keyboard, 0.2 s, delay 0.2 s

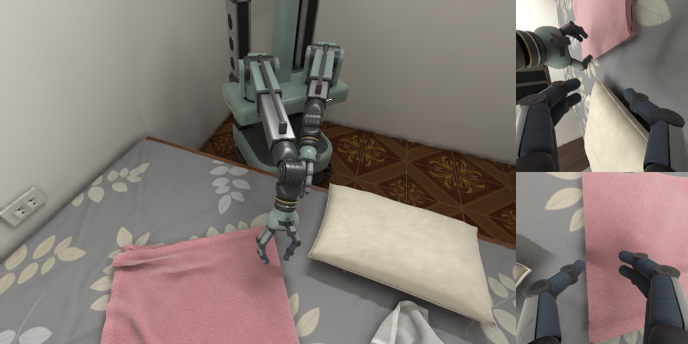R 60 693 327, -13 84 -53, -96 -24 -15, 47, tips 0 -32 145, 12 31 146, -12 32 147. L 151 642 524, -17 48 -86, 10 88 47, 60, tips 0 40 146, 12 -38 147, -12 -38 147. Camera 775, 1 73 69, 100 -1 0

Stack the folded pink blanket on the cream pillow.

R> d1 f17 w5 x1 L> d5 f6 w9 k2 q1 z6
